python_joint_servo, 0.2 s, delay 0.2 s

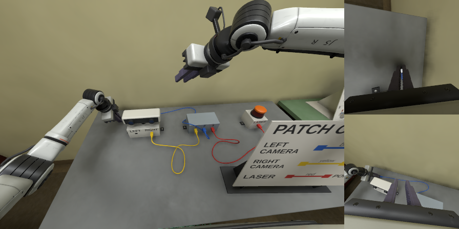R joints 116 42 -102 110 -99 53 64, 563 -71 332, 60 38 -71, 29 -92 -25, 26. L joints 48 26 -35 65 -141 78 115, 650 290 18, 34 -3 -94, 93 16 33, 7. Torso joints 386. Base. Head -4 46. Camera 151 -5 556, 70 -5 -72, -7 -100 0
right.servo_j([2.026, 0.736, -1.779, 1.926, -1.732, 0.928, 1.121])
right.gripper.move(0.026)
left.servo_j([0.839, 0.461, -0.617, 1.132, -2.467, 1.369, 2.015])
left.gripper.move(0.007)
torso.move(0.386)
base.move(0.000, 0.000, 0.000)
head.move(-0.067, 0.800)

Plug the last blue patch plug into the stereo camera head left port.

right.servo_j([2.027, 0.737, -1.779, 1.927, -1.732, 0.928, 1.121])
left.servo_j([0.860, 0.475, -0.611, 1.176, -2.454, 1.417, 2.025])
left.gripper.move(0.000)
head.move(-0.065, 0.797)
